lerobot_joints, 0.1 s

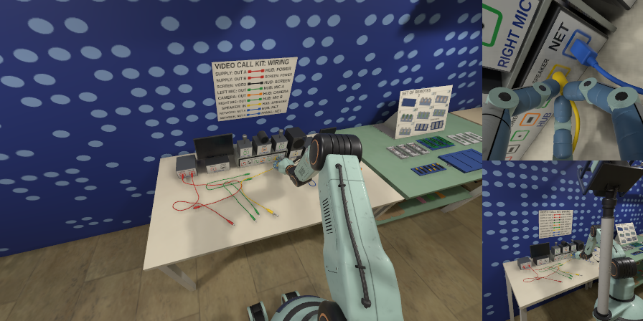R joints 22 57 92 -30 -46 -164, 688 -201 43, 91 1 -41, -41 0 -91, 4, tips 0 -12 147, 9 5 142, -8 5 142. Torso joints 277. Base. Head -14 44. Camera 49 190 731, 70 -17 -69, -24 -97 0
{"j1.pos": 21.9, "j2.pos": 57.4, "j3.pos": 91.9, "j4.pos": -30.5, "j5.pos": -45.6, "j6.pos": -164.3, "grip.pos": 3, "thumb_x.pos": 0.0, "thumb_y.pos": -11.9, "thumb_z.pos": 146.6, "index_x.pos": 8.5, "index_y.pos": 4.6, "index_z.pos": 142.3, "middle_x.pos": -7.7, "middle_y.pos": 4.7, "middle_z.pos": 142.3, "t1.pos": 276.7, "forward.pos": 0.0, "left.pos": 0.0, "turn_left.pos": 0.0, "pan.pos": -14.0, "tilt.pos": 43.9}

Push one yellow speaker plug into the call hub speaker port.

{"j1.pos": 22.0, "j2.pos": 57.3, "j3.pos": 92.5, "j4.pos": -30.3, "j5.pos": -46.6, "j6.pos": -164.7, "grip.pos": 0, "thumb_x.pos": 0.0, "thumb_y.pos": -12.5, "thumb_z.pos": 146.8, "index_x.pos": 1.6, "index_y.pos": 1.1, "index_z.pos": 139.3, "middle_x.pos": -0.1, "middle_y.pos": 1.4, "middle_z.pos": 139.0, "t1.pos": 276.8, "forward.pos": 0.3, "left.pos": 0.0, "turn_left.pos": 0.0, "pan.pos": -14.0, "tilt.pos": 44.0}
